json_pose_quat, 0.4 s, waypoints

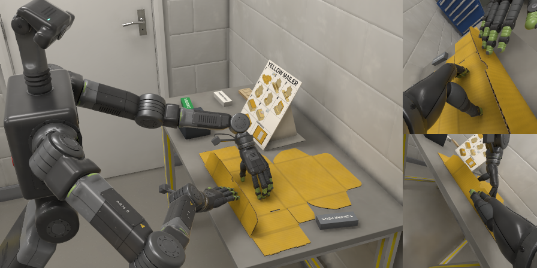R 427 -98 817, 18 13 -98, 78 58 22, 29, tips 56 104 74, 27 143 97, 4 153 102, -16 143 99, -40 123 85. L 601 -2 816, 1 -2 -100, -17 98 -2, 96, tips 15 8 123, 21 -106 124, 4 -106 125, -13 -107 122, -28 -104 102. Base. Camera 80 -1186 1802, 24 82 -51, 95 -30 -3
{"right": {"position": [0.427, -0.098, 0.817], "rotation": [0.051, 0.447, 0.888, 0.097], "gripper": 0.029, "thumb": [0.056, 0.104, 0.074], "index": [0.027, 0.143, 0.097], "middle": [0.004, 0.153, 0.102], "ring": [-0.016, 0.143, 0.099], "little": [-0.040, 0.123, 0.085]}, "left": {"position": [0.601, -0.002, 0.816], "rotation": [0.005, -0.088, 0.996, -0.010], "gripper": 0.096, "thumb": [0.015, 0.008, 0.123], "index": [0.021, -0.106, 0.124], "middle": [0.004, -0.106, 0.125], "ring": [-0.013, -0.107, 0.122], "little": [-0.028, -0.104, 0.102]}, "base": [0.000, 0.000, 0.000]}

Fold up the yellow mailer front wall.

{"right": {"position": [0.454, -0.100, 0.813], "rotation": [0.017, 0.451, 0.892, 0.029], "gripper": 0.030, "thumb": [0.056, 0.104, 0.075], "middle": [0.005, 0.153, 0.102], "ring": [-0.019, 0.145, 0.096]}, "left": {"position": [0.594, 0.004, 0.804], "rotation": [-0.004, -0.091, 0.996, 0.010], "gripper": 0.095, "thumb": [0.015, 0.007, 0.123], "middle": [0.005, -0.099, 0.127]}}
